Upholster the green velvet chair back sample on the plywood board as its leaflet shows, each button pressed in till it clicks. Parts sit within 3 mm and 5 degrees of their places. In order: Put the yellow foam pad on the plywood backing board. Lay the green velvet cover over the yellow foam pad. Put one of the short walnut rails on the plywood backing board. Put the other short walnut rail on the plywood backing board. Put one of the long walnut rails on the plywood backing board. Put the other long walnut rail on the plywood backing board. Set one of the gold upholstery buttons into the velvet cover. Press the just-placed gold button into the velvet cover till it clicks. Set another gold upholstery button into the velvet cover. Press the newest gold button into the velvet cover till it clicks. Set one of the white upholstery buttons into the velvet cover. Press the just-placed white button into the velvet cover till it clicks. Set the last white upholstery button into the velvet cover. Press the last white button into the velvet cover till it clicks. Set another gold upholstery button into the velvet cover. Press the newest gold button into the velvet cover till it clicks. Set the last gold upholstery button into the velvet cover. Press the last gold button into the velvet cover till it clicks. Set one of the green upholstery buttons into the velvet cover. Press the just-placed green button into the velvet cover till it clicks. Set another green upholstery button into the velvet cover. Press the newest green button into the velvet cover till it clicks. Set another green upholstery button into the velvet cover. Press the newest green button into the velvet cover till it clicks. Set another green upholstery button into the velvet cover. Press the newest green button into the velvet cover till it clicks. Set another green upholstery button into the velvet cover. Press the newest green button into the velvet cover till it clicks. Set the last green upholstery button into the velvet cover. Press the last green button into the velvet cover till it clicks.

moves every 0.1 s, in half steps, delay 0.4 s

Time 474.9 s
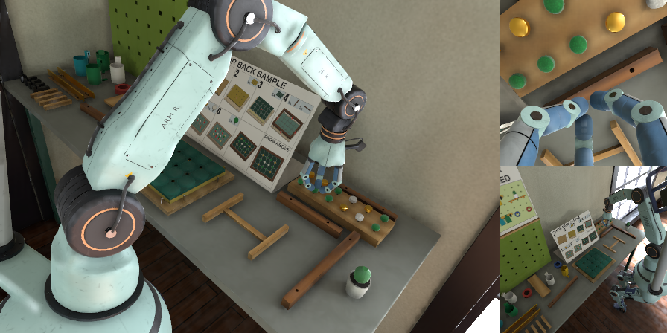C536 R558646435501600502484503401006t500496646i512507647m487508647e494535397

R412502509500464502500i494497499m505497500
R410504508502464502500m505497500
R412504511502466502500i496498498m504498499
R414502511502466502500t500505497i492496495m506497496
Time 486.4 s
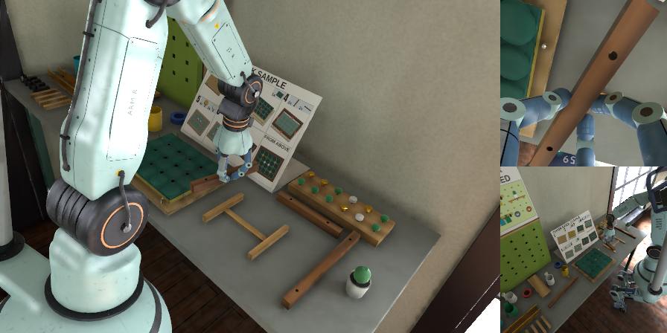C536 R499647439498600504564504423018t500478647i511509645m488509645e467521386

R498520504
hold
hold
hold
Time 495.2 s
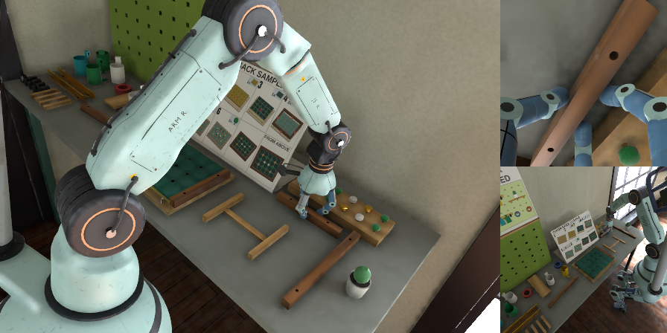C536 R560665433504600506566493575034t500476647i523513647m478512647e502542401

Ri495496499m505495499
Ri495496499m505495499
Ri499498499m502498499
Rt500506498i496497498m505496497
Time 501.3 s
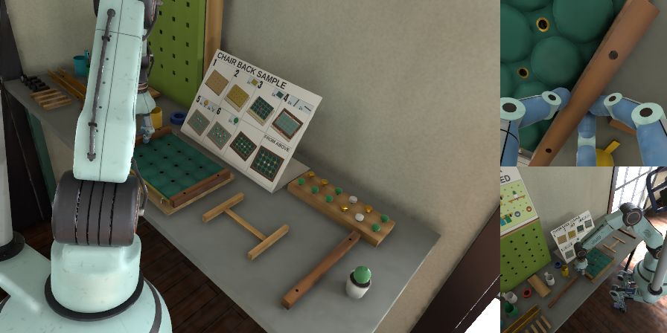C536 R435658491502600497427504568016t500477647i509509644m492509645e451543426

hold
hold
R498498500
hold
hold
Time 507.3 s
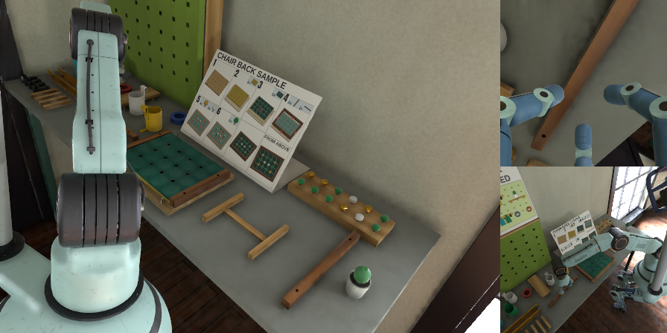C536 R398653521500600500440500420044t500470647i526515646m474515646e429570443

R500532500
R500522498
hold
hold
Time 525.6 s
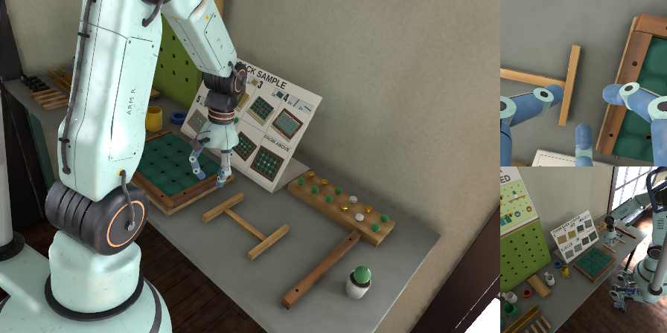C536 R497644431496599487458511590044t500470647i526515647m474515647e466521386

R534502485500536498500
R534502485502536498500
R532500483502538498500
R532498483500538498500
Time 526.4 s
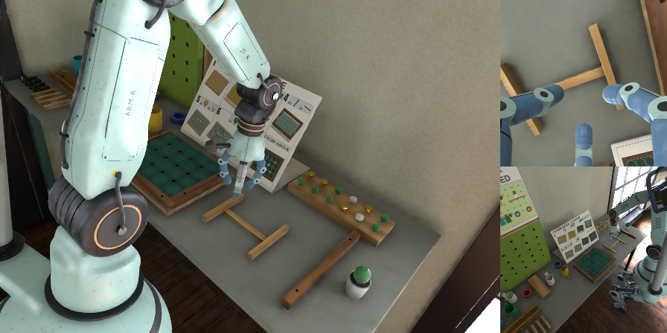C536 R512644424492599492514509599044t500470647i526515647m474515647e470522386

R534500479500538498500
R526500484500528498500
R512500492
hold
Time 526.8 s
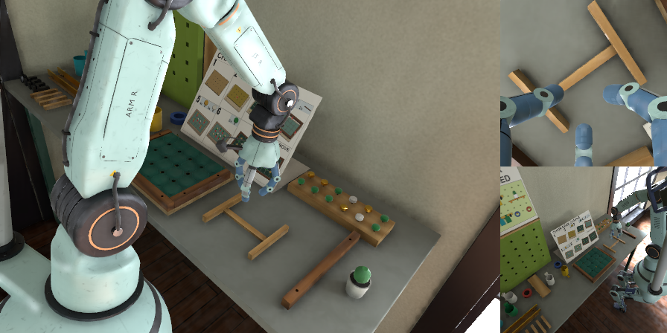C536 R519644420491599495541508591044t500470647i526515647m474515647e473523386

R498500500500500500500
hold
R500500500
R508500496498508500500
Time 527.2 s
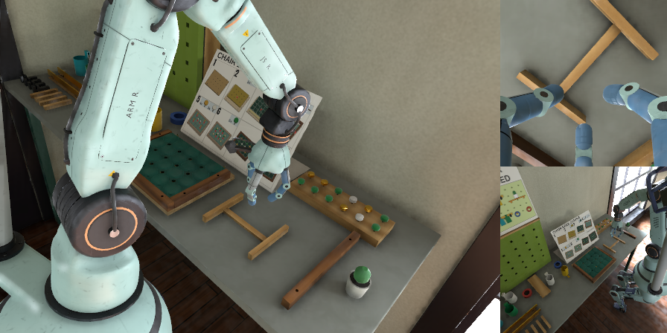C536 R523644418491600496552508585044t500470647i526515647m474515647e474523386

R520500488498524498500
R528500482500534498500
R532500479500538498500
R532500479500538498500
R532500479500538498500
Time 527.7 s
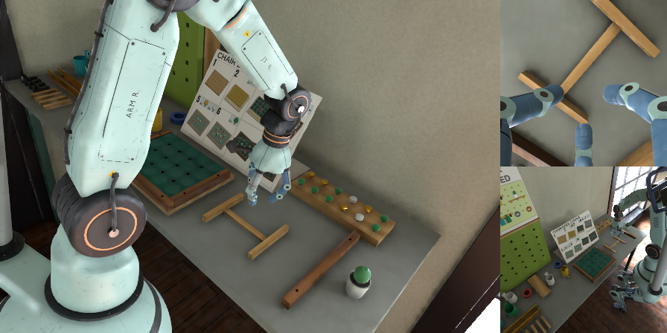C536 R525644417491600496559508580044t500470647i526515647m474515647e475523386

R532500477498538498500
R532500475498538496500
R530500475498536496500
R530500475498536498500
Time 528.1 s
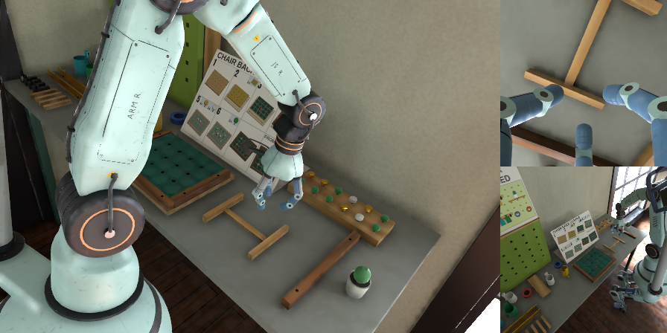C536 R532644412492600499580507560044t500470647i526515647m474515647e477524386

R530502475500536498500
R530502477500538498500
R530500477498538498500
R530500475498538498500
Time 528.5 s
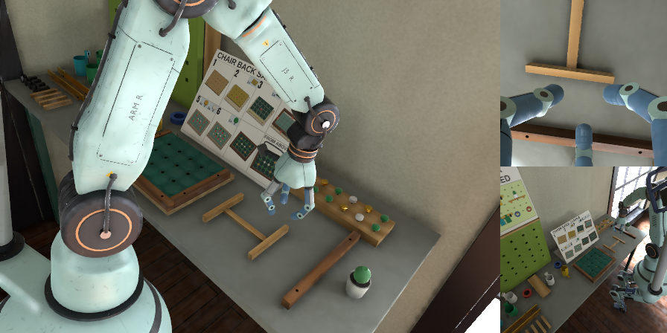C536 R539644407493600500593507535044t500470647i526515647m474515647e481525385

R530500475498536496500
R530500477498536496500
R532500477498538498500
R532500475498538498500
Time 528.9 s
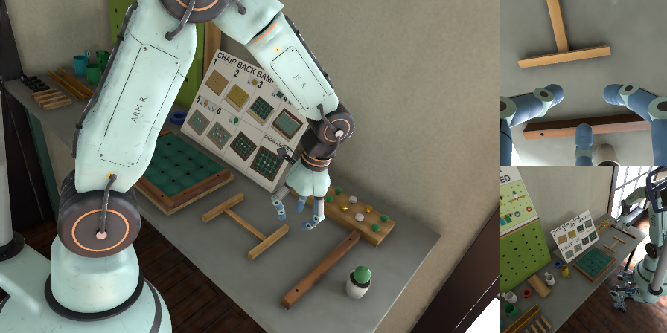C536 R545644401494600501600506507044t500470647i526515647m474515647e484526384

R532500477498536498500
R528500476498536498500
R530498477498538496500
R530498477498538496500
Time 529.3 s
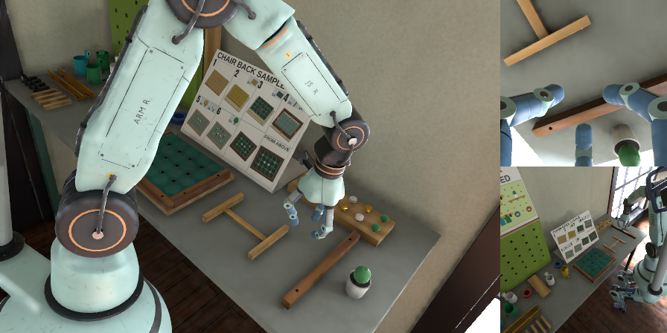C536 R552644397496600501598504482044t500470647i526515647m474515647e487527384

R530502477498536498500
R530510477498536498500
R526524480500530498500
R518542488500522498500
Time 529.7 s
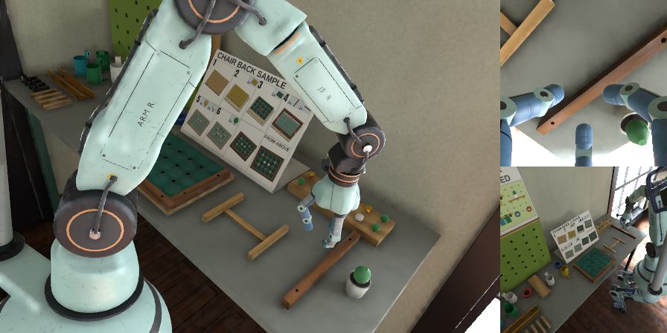C536 R559643391499600501588502452044t500470647i526515647m474515647e491528383

R510540494498512498500
hold
R498504500
hold
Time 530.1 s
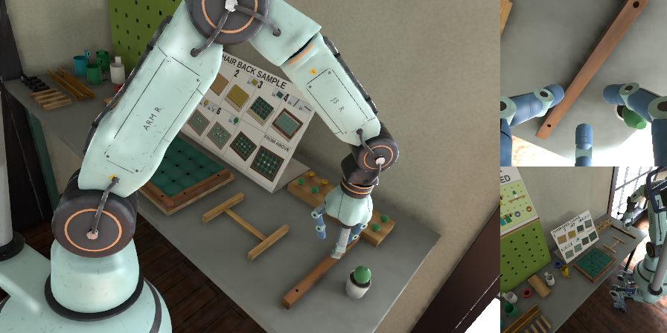C536 R565649387499600500574501433044t500470647i526515647m474515647e498531382

hold
R502520504500502500500
R502542506
R502546504
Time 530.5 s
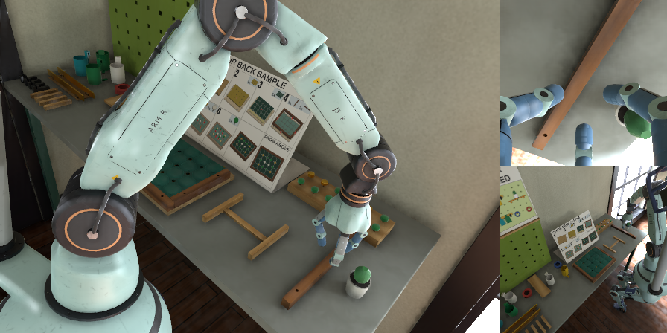C536 R565651386500600500573500432044t500470647i526515647m474515647e499532382

R500540502
R498536500
R498532500
R500520500
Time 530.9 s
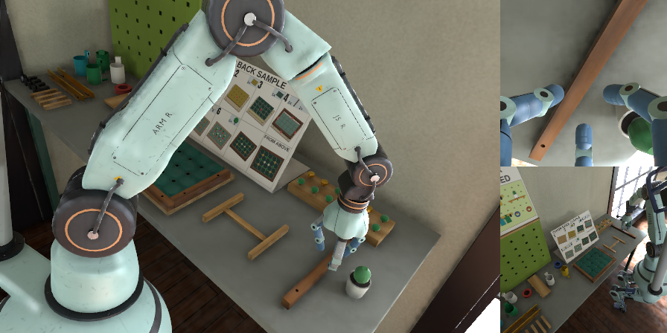C536 R565658387500600500573500431044t500470647i526515647m474515647e503535383

hold
hold
hold
R500500500t500506500i496497500m504497500
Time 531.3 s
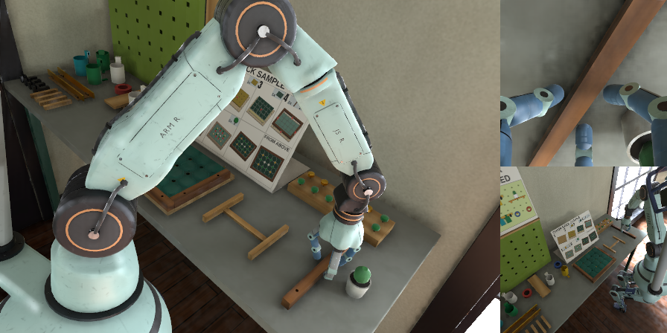C536 R565665387500600500573500431044t500470647i526515647m474515647e507538384

hold
Rt500506500i496498500m504497500
Rt500506500i495498500m505497500
Rt500506500i495498500m505498500
Rt500506500i496497500m505498500
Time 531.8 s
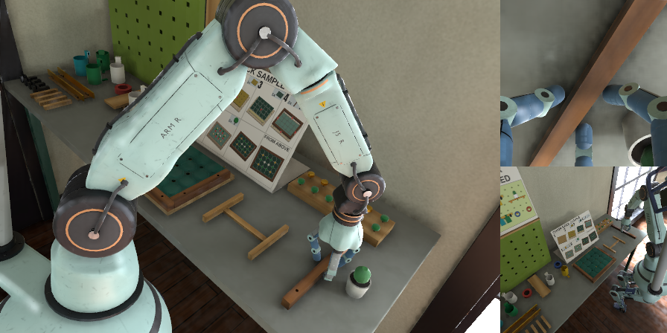C536 R565665387500600500573500431038t500474647i524513647m476514647e507538384

Rt500500499i498498500m505497500
Ri500499500m505496500
Rm505496499
Rm505495499
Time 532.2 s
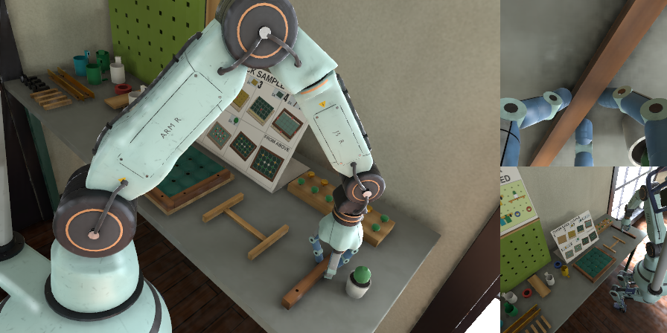C536 R565665387500600500573500431028t500479648i519512647m481512647e507538384

Rt500504499i496497498m503497498
Rt500508497i492495496m506495496
Rt500509497i491495496m507494496
Rm505494497
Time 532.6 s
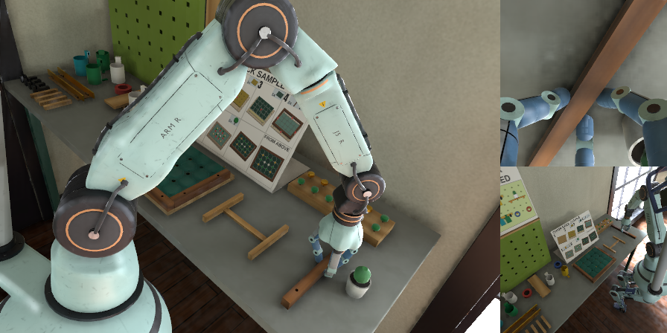C536 R565665387500600500573500431026t500476647i519511647m485510647e507538384

Ri498496499
Ri497496498m505495497
hold
hold
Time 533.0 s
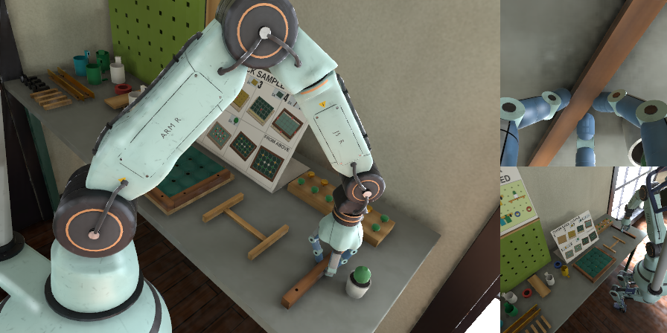C536 R565665387500600500573500431019t500478647i512509645m489509646e507538384

R500484502
R500466502
R498446500m502494498
R494432502
R478430518502492500500
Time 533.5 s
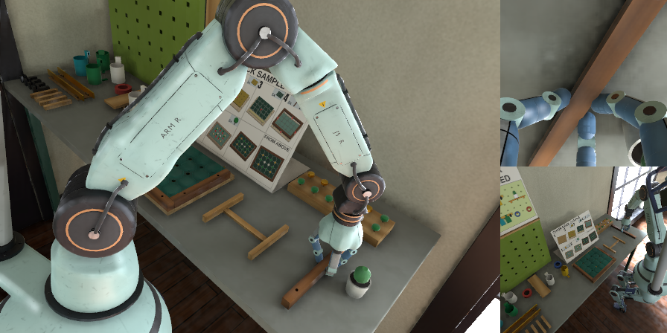C536 R565665387500600500573500431018t500478647i512509644m490509645e506537384

R459442535502480502500
R437466551500472502500
R423490561500468502500
R417496565500464502500
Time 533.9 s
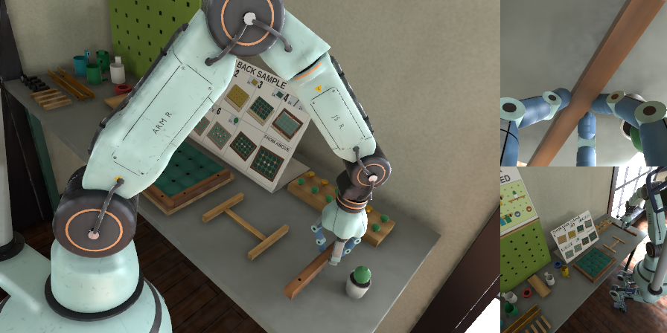C536 R564652388500600500573500432018t500478647i512509644m490509645e497531383

R417496565500464502500
R417498565502464502500
R417502569502464504500
R419502571500464504500
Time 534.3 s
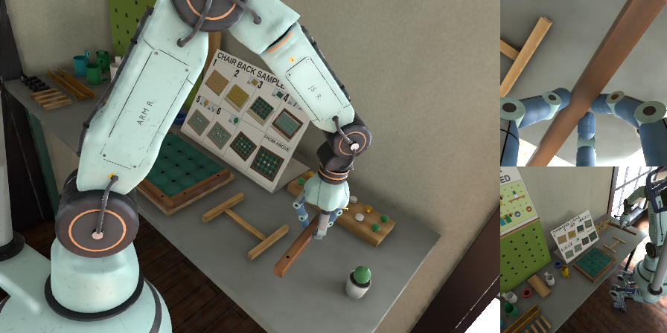C536 R552646398500600500584500446018t500477647i512509644m490509645e487527384

R423502573500464502500
R425500577502462502500
R429500579502464504500
R435500581502464504500
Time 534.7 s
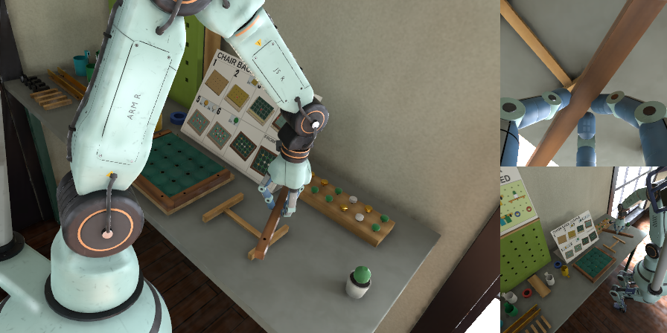C536 R532646414499600500597501474018t500477647i512509644m490509645e475523386

R435500585502464504500
R439500585502464502500
R440500589502464502500
R444500593500464504500
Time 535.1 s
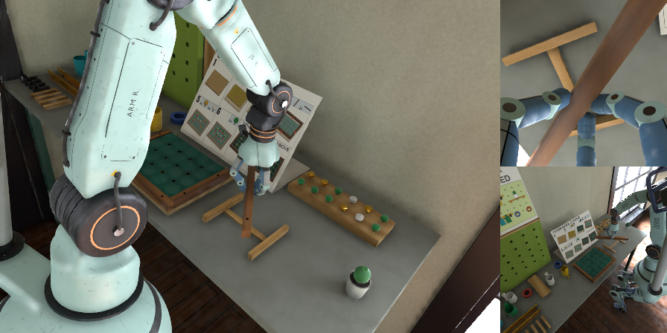C536 R516646431498600499600502502018t500477647i512509644m490509645e472523388

R450502593500464504500
R454500593502464502500
R454498593502464502500
R452498595500464502500
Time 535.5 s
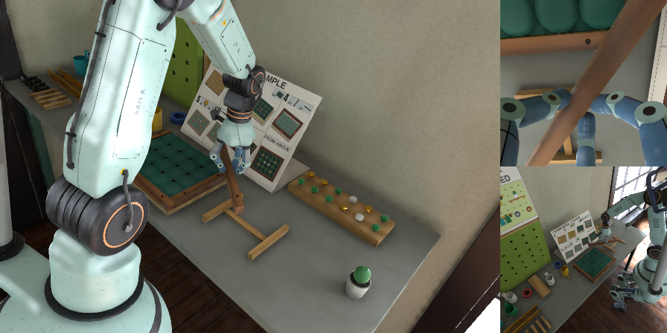C536 R502646449497600498596503529018t500477647i512509644m490509645e471526396

R452502597500464502500
R454508595502466502500
R461518583502470502500
R475532550502482502500
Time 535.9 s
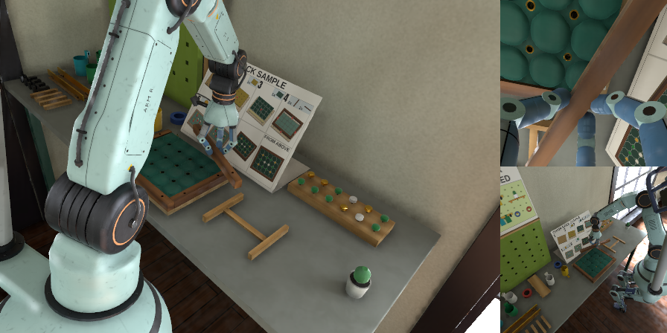C536 R492645470497600497584504554018t500477647i512509644m490509645e471531408

R490542522500492502500
R498530504
R500510500502500500500
hold
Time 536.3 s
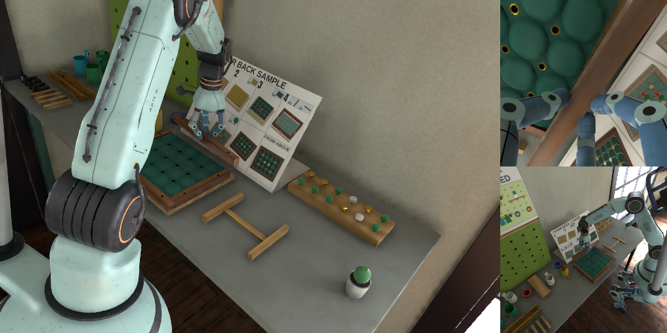C536 R484647487497600496571505571018t500477647i512509644m490509645e470538418

hold
hold
hold
R502504500502500496500
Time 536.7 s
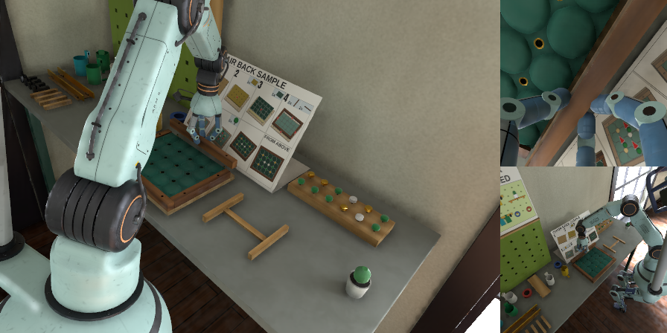C536 R482653490496600496568505573018t500477647i512509644m490509645e471542422

R502508502504498494500
R502510502506498492500
R500510502506500492500
R500512502
R500514500502500498500
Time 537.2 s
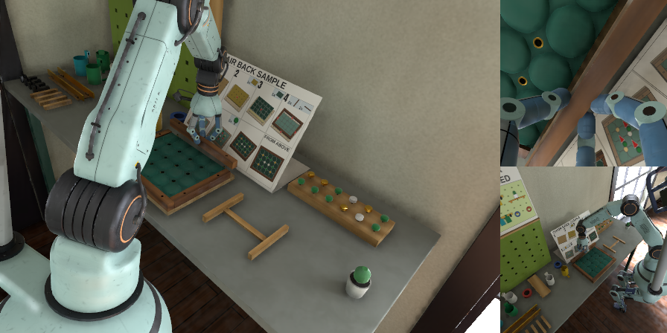C536 R483654490498600497568503573018t500477647i512509644m490509645e470541422

hold
R500504500
hold
hold
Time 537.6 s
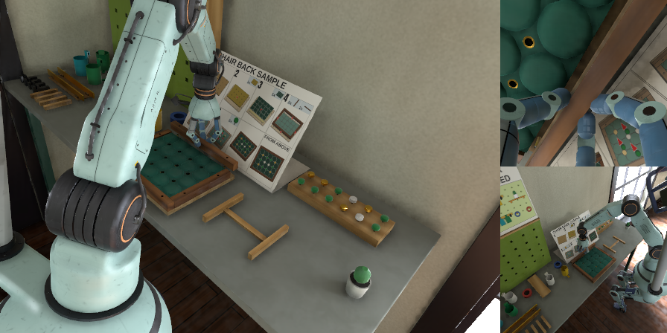C536 R483657490502600500568498574018t500477647i512509644m490509645e470541422

R498502496
R494502494
R494504494498500500500
R494504494
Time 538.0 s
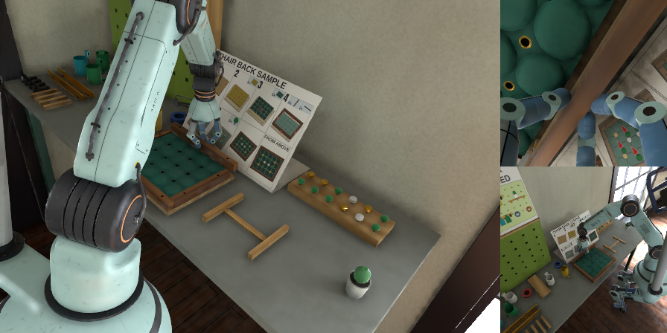C536 R483657490503600501567498574017t500478647i511510644m491509645e470541422

R494504494
R494502494
hold
hold
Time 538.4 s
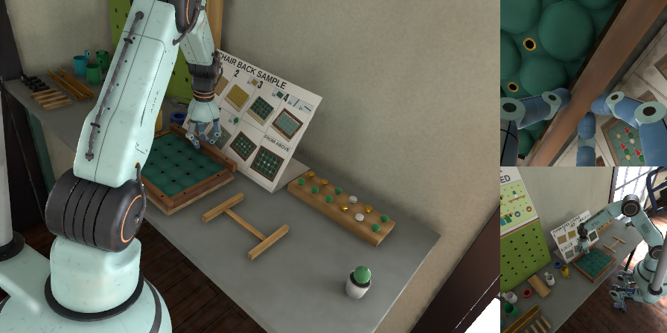C536 R482657490503600500567498574017t500478647i511510644m491509645e469541422

R500504500
R500506500
R502506500
hold
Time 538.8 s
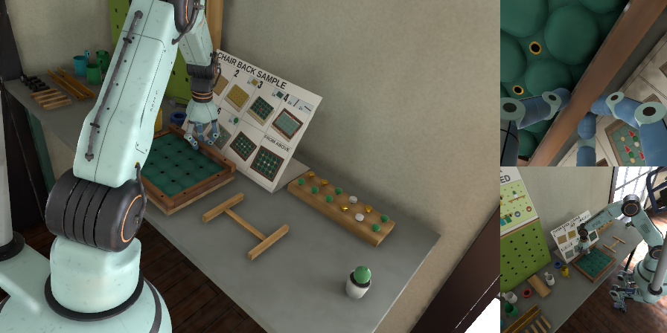C536 R481657489503600500567498574017t500478647i511510644m491509645e469541421

hold
R500504500t500505498i499497499m502496498
Rt500502500i500499500m501499500
Rt500499500i501500500m499500500
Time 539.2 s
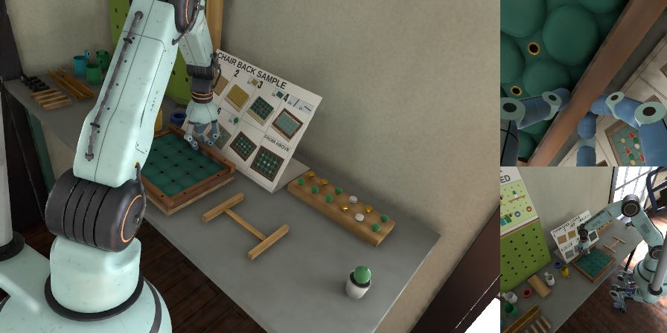C536 R481658489502600500567498574017t500478647i511510644m491509645e469541422

Rt500496500i503501500m497501500
R500504500500500500500t500494500i505502500m495501500
Rm496501500
R500502498m497501500
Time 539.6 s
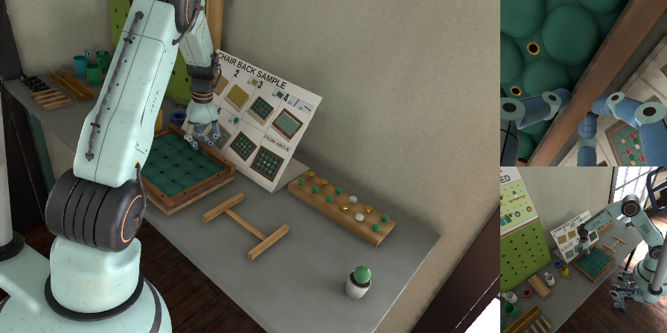C536 R481658489502600500567499574018t500478646i511511644m491511645e469541422

Rt500494502i501500500
R500500498t500493502
R500494500
R500486500t500493502
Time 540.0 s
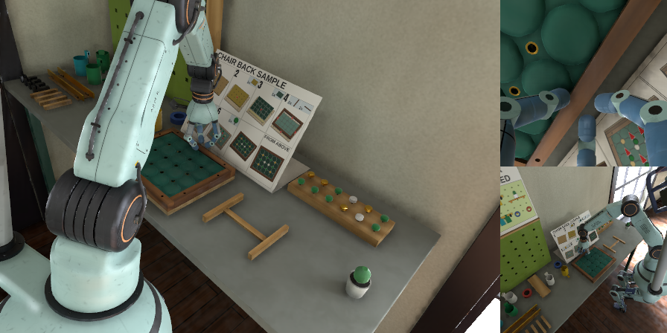C536 R481658489502600500567499574025t500477645i516513644m487512645e469541422

R500482500m499500500
R502482502t500502500i503500501m494501501
R502490502t500504500i504500502m493501502
R500496500t500505499i505500502
Rm496500501
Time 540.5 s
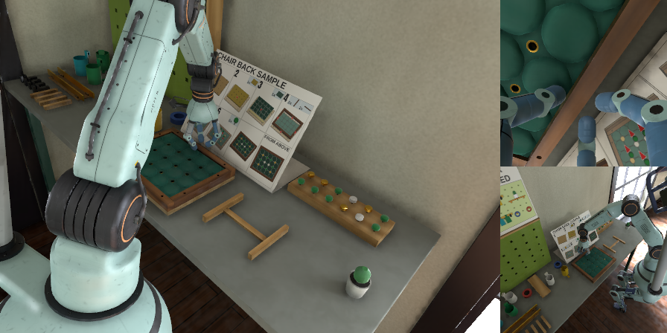C536 R481656489502600500567499574030t500470647i516513644m486512645e469540421

Rt500501500i503500501
R500496500t500504500i499499501m501498500
R500472500t500506498i493496497m508495496
R504446496500498500500t500503500i498499500m502498500
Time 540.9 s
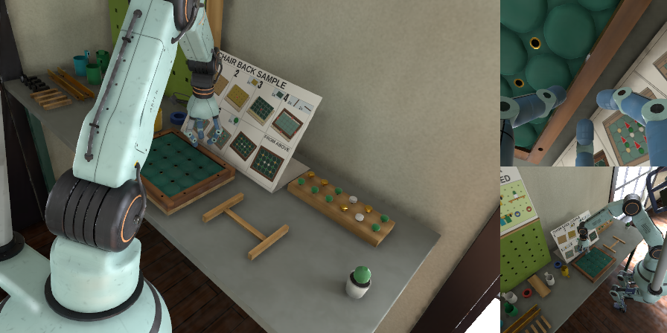C536 R482654489502600500567499574033t500474647i520512646m480513647e469540420

R518436482500490500500t500507497i490494496m510494496
R535444465502480502500t500498501i502501501m497501501
R547468453502470502500t500499501i502501501m498502501
R555490445502466500500
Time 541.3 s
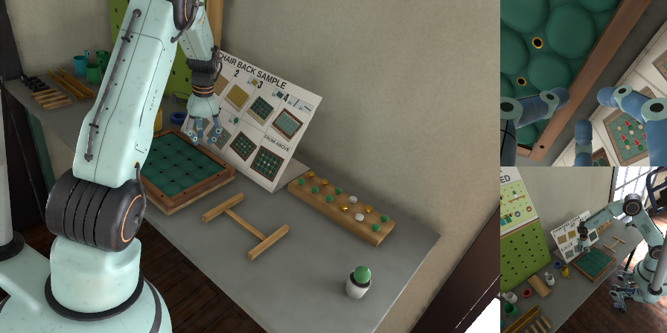C536 R482650489502600500567498574026t500478646i518510646m482510645e468537417

R559500443502464500500
R559500443500464500500
R559500441500462498500
R557500441502464500500
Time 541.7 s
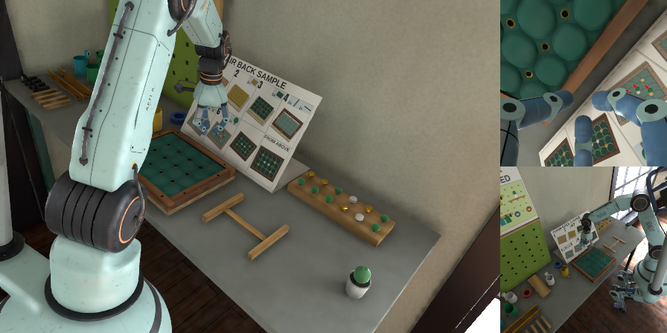C536 R488641482501600502557498582023t500479646i516509645m483509645e470532410

R559500439502464500500
R561500439502464500500
R561502443502462500500
R559502449500462498500
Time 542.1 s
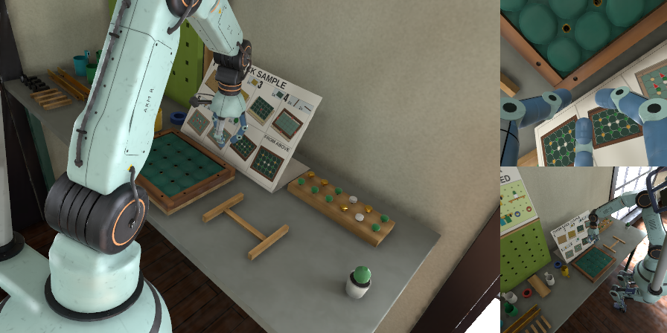C536 R502641468501600504528496596027t500478647i518511646m482511646e473528400

R561500455500464498500
R563500459502464500500
R565500465502464500500
R568500471502462500500
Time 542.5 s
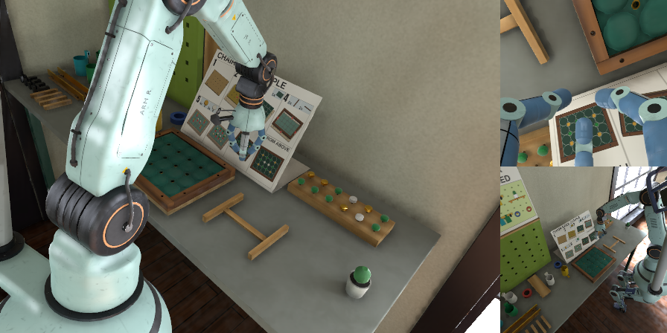C536 R516641455498600506501494600027t500478647i519511646m482511646e475526395

R572500481500462500500
R576502493500464500500
R578502511502464500500
R580502529502466500500
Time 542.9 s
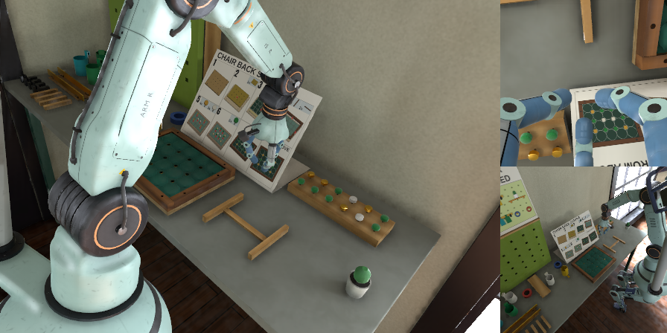C536 R529641447496600507474492596027t500478647i519511646m482511646e481528395

R579500549502468500500
R575500563502472500500
R573504569502474500500
R563512565502476500500
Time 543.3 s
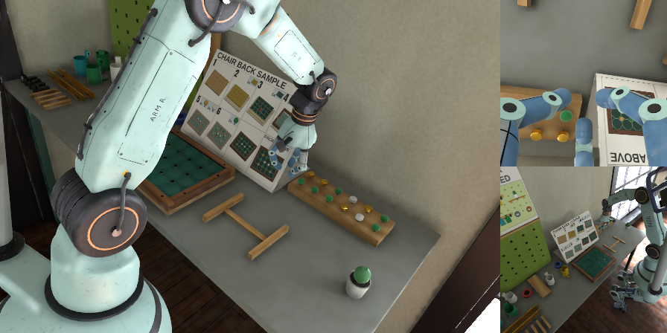C536 R546641447494600507448491585027t500478647i519511646m482511646e492535400

R539532549502484498500
R513548530502492498500
R500534514
hold
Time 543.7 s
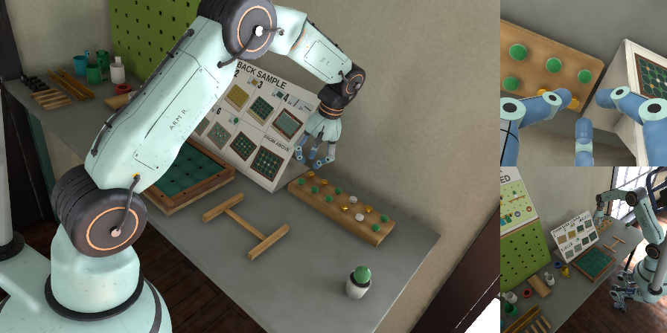C536 R563641460491599506431490572027t500478647i519511646m482511646e505550409

R500500500500500500500
hold
hold
R498516500
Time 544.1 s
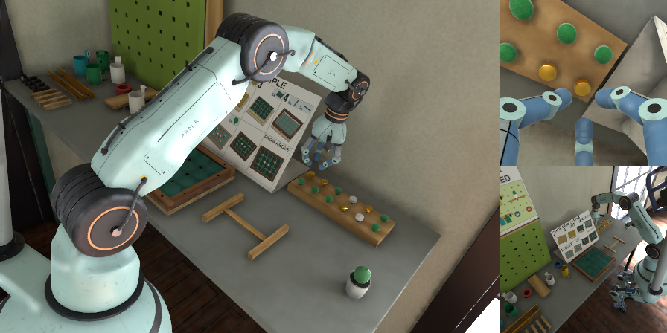C536 R566648466491599506427489568027t500478647i519511646m482511646e508555412

R496534502
R498538502
R500534502
R500532500
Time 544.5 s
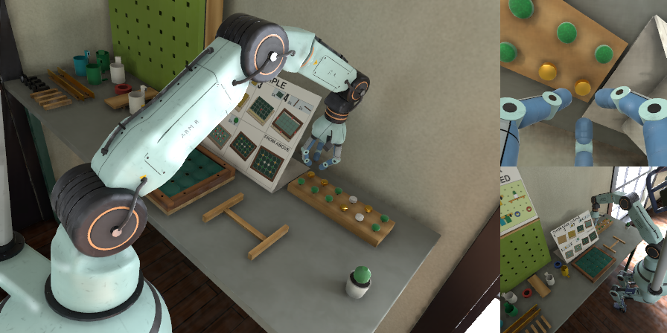C536 R566649466491599506427489568027t500478647i519511646m482511646e508555412

R500528500
R500516500
hold
hold
